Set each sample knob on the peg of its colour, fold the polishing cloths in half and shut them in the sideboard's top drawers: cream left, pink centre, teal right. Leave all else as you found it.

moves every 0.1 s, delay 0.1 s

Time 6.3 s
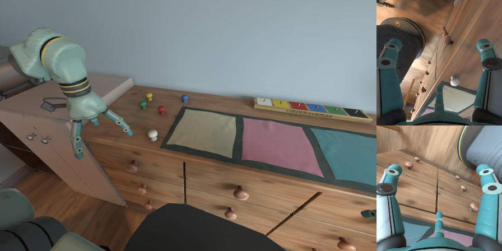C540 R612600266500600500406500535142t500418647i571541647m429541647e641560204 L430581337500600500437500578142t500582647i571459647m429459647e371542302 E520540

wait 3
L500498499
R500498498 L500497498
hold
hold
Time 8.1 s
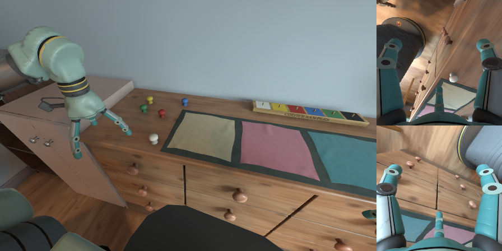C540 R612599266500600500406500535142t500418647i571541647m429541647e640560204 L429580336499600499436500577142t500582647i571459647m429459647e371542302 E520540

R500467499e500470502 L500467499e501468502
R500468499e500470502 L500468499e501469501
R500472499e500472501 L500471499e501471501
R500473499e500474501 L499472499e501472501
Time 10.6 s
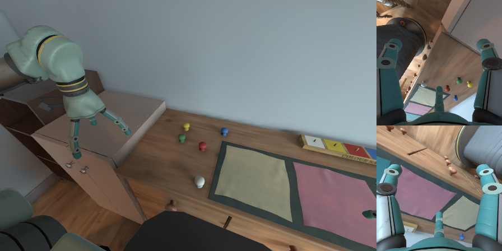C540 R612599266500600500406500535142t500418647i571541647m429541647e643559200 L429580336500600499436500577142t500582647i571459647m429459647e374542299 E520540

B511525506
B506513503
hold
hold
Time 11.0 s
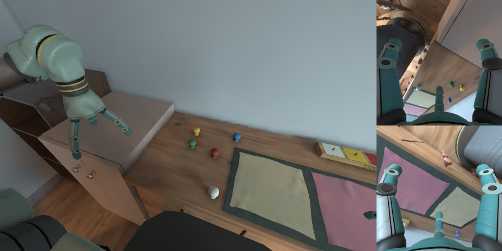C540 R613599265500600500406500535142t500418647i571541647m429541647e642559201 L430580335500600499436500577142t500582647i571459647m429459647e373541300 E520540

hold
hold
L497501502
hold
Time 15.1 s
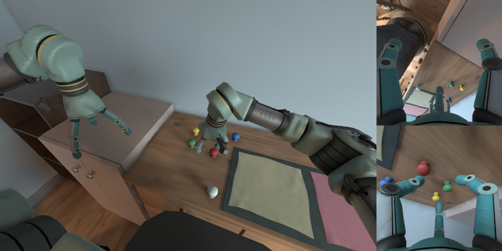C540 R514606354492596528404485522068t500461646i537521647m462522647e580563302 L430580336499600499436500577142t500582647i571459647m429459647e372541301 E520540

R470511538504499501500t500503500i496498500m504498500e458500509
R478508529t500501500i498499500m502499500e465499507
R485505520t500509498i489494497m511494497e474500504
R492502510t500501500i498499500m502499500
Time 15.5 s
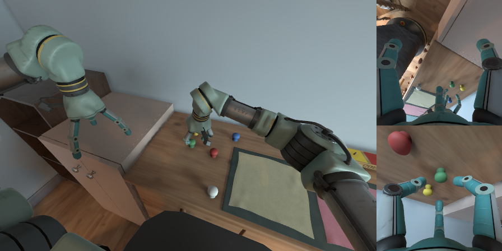C540 R504611367491595531403484520060t500464647i533519647m466519647e566564306 L430580336499600499436500577142t500582647i571459647m429459647e372541301 E520540

R497500504t500505499i493496499m507496499
Rt500496501i503502501m497501501
R501498499501500500500
Ri504502501
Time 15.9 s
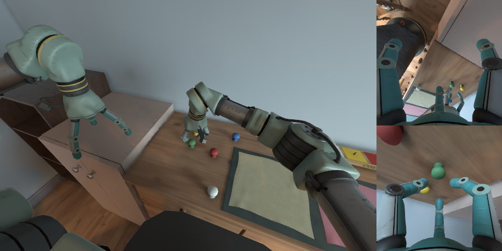C540 R502612370491594532403484520048t500468646i527516646m472516646e562564306 L430580336499600499436500577142t500582647i571459647m429459647e372541301 E520540

hold
R501499499
R501501499
R501505500
R501509500501500501500
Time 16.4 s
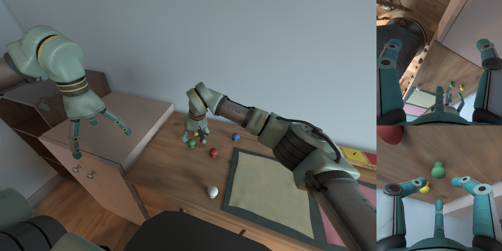C540 R502612370491594533403484520055t500464647i531518647m469517646e563564306 L430580336499600499436500577142t500582647i571459647m429459647e372541301 E520540

R501513500t500501500i499500500m501500500
R502517500
R502519500e500509498
R501520500e498507499
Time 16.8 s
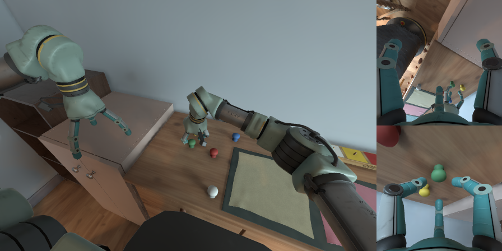C540 R502616371490594533403483520054t500465646i530518647m470517646e563567306 L430580336499600499436500577142t500582647i571459647m429459647e372541301 E520540

R501519499e498507499
R501518498
R500515498
R501510499
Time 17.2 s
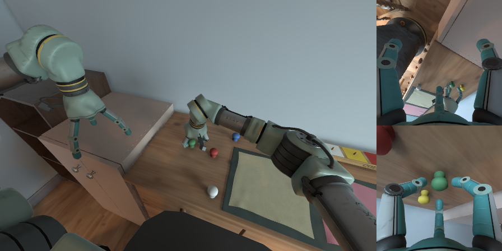C540 R502622371490594533404483520054t500465646i530518647m470517646e563569306 L430580336499600499436500577142t500582647i571459647m429459647e372541301 E520540

R501506499
hold
hold
hold
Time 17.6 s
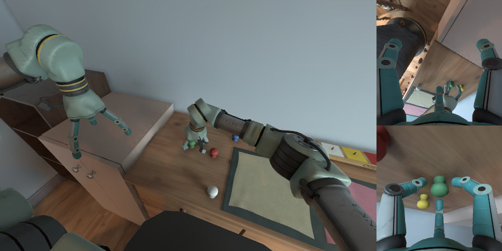C540 R502625371490594533403483520054t500465646i530518647m470517646e563571305 L430580336499600499436500577142t500582647i571459647m429459647e372541301 E520540

hold
hold
hold
R501498498
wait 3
Rt500501500i499499500
Rt500505499i493496498m506496499
Rt500503500i497498500m502499500
Rt500504499i495497499m504497499
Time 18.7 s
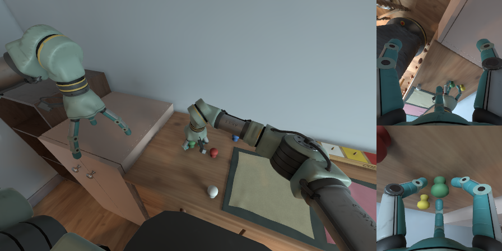C540 R502625371490594533404483520050t500467646i528517646m471517646e563571305 L430580336499600499436500577142t500582647i571459647m429459647e372541301 E520540

Rt500510497i489493496m511494496
Rt500502500i498498500m502499500
Rt500504500i494496499m506497499
Rt500508498i489494496m511494496
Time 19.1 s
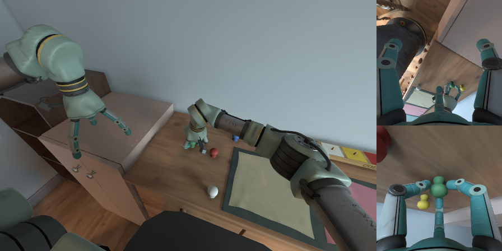C540 R502625371490594533404483520034t500474645i521512644m478513644e563571305 L430580336499600499436500577142t500582647i571459647m429459647e372541301 E520540

Rt500513495i484491492m516491493
Rt500509496i489494494m511493495
Rt500510496i487493494m513492494
Ri487492493m514492493
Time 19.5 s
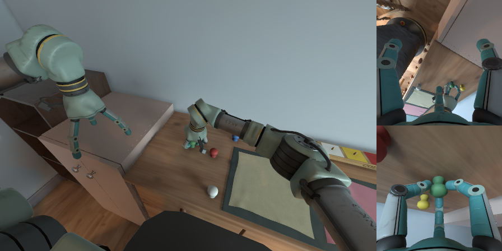C540 R502625371490594533403483520031t500476645i519511644m480512644e563571305 L430580336499600499436500577142t500582647i571459647m429459647e372541301 E520540

Rt500511495
hold
hold
hold
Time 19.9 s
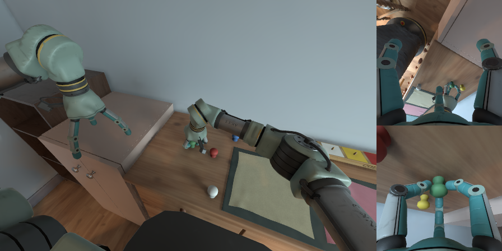C540 R502625371490594533403483520031t500476645i519511644m480512644e563571305 L430580336499600499436500577142t500582647i571459647m429459647e372541301 E520540

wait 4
R501495498 L504499500501498500500t500497501i496502502m504502502
R501490498 L508500503501496499500t500492503i489506504m511506504
R501480497 L516502510502493498500t500496501i497502501m503502501
R502470496 L524504516502490497500t500489503i486508504m514508504
R505462494 L532506521503486496500t500502498i503498497m497498497
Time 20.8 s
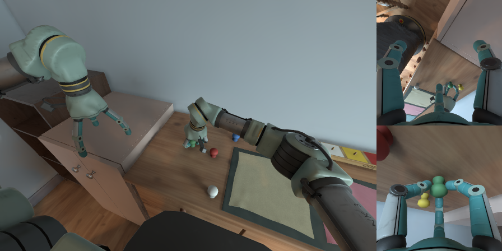C540 R503623371490594533404483520031t500476645i519511644m480512644e563570306 L432580337500600500433500575134t500576649i564463649m436463649e373541302 E520540

R511459493 L538508525504483495500t500497498i499501497m501501497
R521462491500502500500 L541508527505481494500t500496498i501499498m499499498
R531470489500505500500 L542508527505481494500t500489501i487507502m513507502
R538479487500508500500 L542508528505481494500t500499499i500500499m500500499
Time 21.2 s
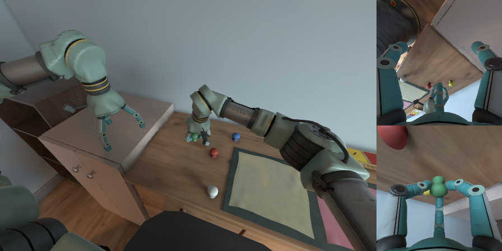C540 R505611369490594534404483520031t500476645i519511644m480512644e567562306 L442583345504600504422501562127t500572647i562464648m438464648e379538310 E520540

R543486487500509500500 L542508528505481494500t500495499i495503498m505503498
R545492487500509500500 L542508529505481494500t500493499i496502498m504502498e528497527
R546495487500509500500 L542509529505481494500t500491500i493504499m507504499e530498527
R546497486500509500500 L542510528505481494500t500492500i493505500m507505500e530500526
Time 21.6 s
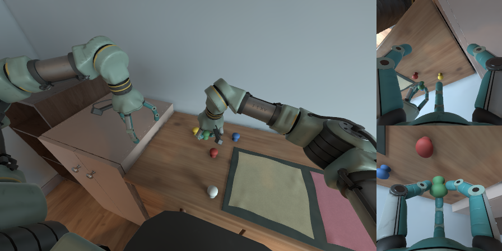C540 R518606366493594534406483529031t500476645i519511644m480512644e579559303 L456586355509599511410503544111t500564647i555468647m445468647e387537319 E520540

R546498486500509500500 L541511528505481494500t500493500i494504500m506504500e532503526
R545498486499509500500 L541513527505482494500t500494500e532506525
R546497486499509500500 L541516527504485495500t500494500i496502500m504502500
R546496486499510500500 L540518527504487496500t500494500i496502500m504502500
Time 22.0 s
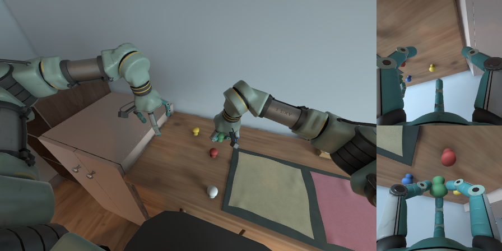C540 R533606362496594535409482538031t500476645i519511644m480512644e591559298 L469590365512598518403507525093t500554647i548473647m452473647e397537327 E520540

R547496487500509500500 L539520527503489496500t500494500i496502500m504502500
R547496487500509500500 L539521526503490497500i496502500m504502500
R547497487500509500500 L538523525503491497500t500496500i493504500m507504500
R546497487500509500500 L539523524503491497500t500495500i496502500m504502500
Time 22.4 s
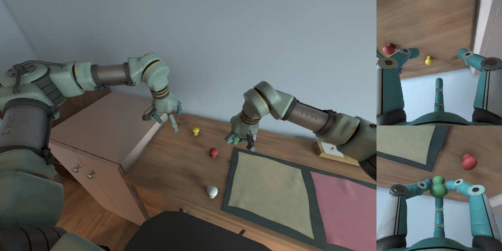C540 R548605358500594535414482547031t500476644i519511644m480512644e601558292 L481596374513596523401511511082t500547647i543475647m457475647e408540334 E520540

R546497487500509500500 L539523524503491497500t500495500i496503500m504502500
R546497487500509500500 L539523525503491497500t500495500i496503500m504503500
R546498487500509499500 L538524525502491497500t500495500i496503500m504503500
R543498487499509499500 L535522523502492497500t500494500i495502500m505503500
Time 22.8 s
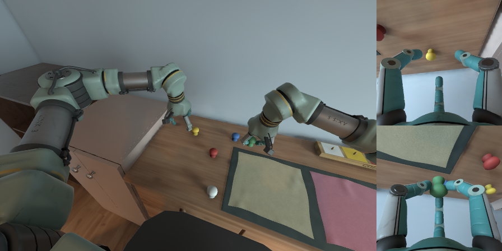C540 R562604354503594535419482556031t500476644i519511644m480512644e611558284 L494604383513595526401514502070t500542647i538478647m462478647e420545340 E520540

R538498488499508500500 L530520520502493498500t500495500i495502500m505503500
R528498491500506500500 L523514515502495498500i495503500m505503500
R519498493500504500500 L515510510502496499500t500492498i490506498m510505498
L509504505t500487496i484509495m516509495
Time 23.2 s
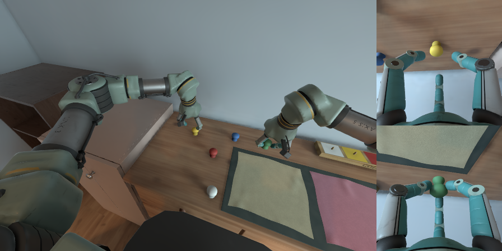C540 R575604351507594534424483563031t500476644i519511644m480512644e617558277 L504612390513595529401516494058t500536647i533481647m467482647e431550343 E520540

Lt500501500i501500500m500499500
L501499500i505497501m495497501
hold
Lm496498501
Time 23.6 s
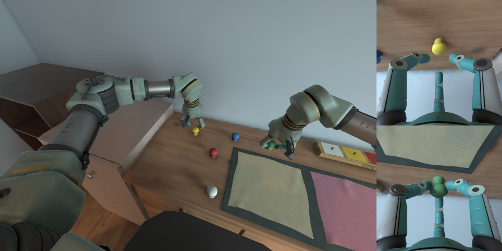C540 R578604350507594533425483564031t500476644i519511644m480512644e619558276 L506613391513594530402517492046t500532646i527485646m473484646e434552344 E520540

hold
Rt500510496i487491493m515492492
hold
hold
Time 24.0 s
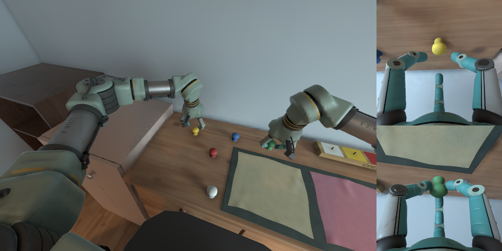C540 R578604350507594533425483564030t500476645i520511644m480512644e619558276 L506613392513594530402517492053t500535647i530483646m470482647e434552344 E520540

R499499499
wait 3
L500501499
Rm513492493 L500504499
L500509500500500499500
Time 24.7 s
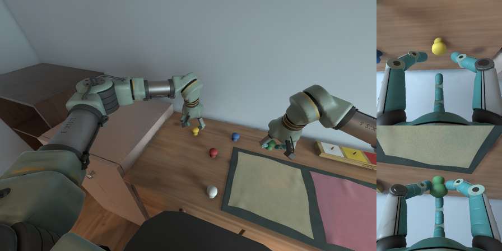C540 R578604350507594533425483564030t500476645i520511644m480512644e618558276 L506613392513594530402517492053t500535647i530483646m470482647e434552344 E520540

L501514501
L501519501e505513501
L501523501e506512501
Re498502502 L500523500e505513501
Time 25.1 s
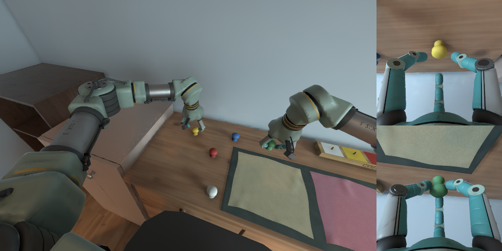C540 R578604350507594533425483564031t500475645i520511644m480512644e618558276 L506617392514594530402517492053t500535647i530483646m470482647e434554344 E520540

L500521500
L499516499
L500510499
L499505499
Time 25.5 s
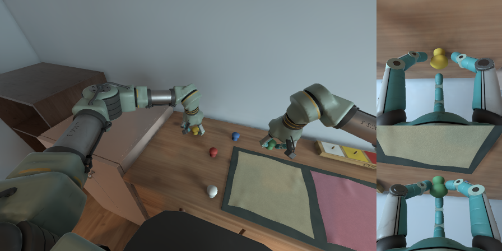C540 R578603350507594533425483564031t500475645i520511644m480512644e618557276 L506624393514594530402517492053t500535647i530483646m470482647e435557344 E520540

hold
hold
L500499498
hold
hold
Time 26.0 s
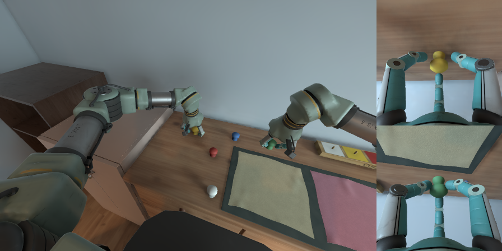C540 R578603350507594533425483564031t500475645i520511644m480512644e618557276 L506625393514594530402517492053t500535647i530483646m470482647e435558344 E520540

Lt500499500m501501500
Lt500495499i494503499m507504498
Lt500497500i498501501m503502500
Lt500496499i496503499m505503499
Lt500490497i489507496m512507496
Rm513491493 Lt500500501i500500501m499500501
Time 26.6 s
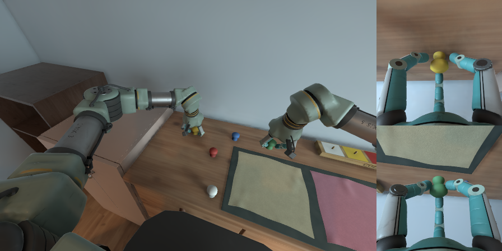C540 R578603350507594533425483564031t500475645i520511644m480512644e618557276 L506625392514594530402517492045t500531646i527485646m474485646e435558344 E520540

Lt500502501i501499501m499499501
Lt500497499i496502499m504502499
Lt500488496i486508494m515508494
Lt500500501i501499501m498499501
